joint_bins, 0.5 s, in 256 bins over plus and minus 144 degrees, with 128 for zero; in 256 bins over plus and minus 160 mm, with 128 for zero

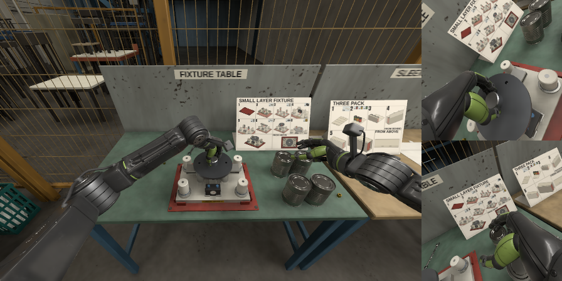R joints 27 79 -26 125 40 -47 117, 518 -306 236, 55 61 -57, 74 -67 0, 63, tips 15 8 124, 24 86 125, 7 86 125, -10 40 66, -21 39 60. L joints 68 16 -61 90 46 -82 32, 556 -12 156, 1 3 -100, -87 49 1, 31, tips 15 -23 124, 25 -68 126, 6 -70 126, -10 -43 56, -22 -42 51. Torso joints 439. Base. Camera 111 -2 583, 80 0 -60, 0 -100 0

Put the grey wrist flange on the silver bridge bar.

128 128 128 128 128 128 128 168 128 128 128 128 128 128 128 128 128 128 128 128 128 128 128 127 128 128 128 128 129 127 42 128 128 128 128 128 128 128 128 128 128 128 128 128 128 128 128 128 128 128
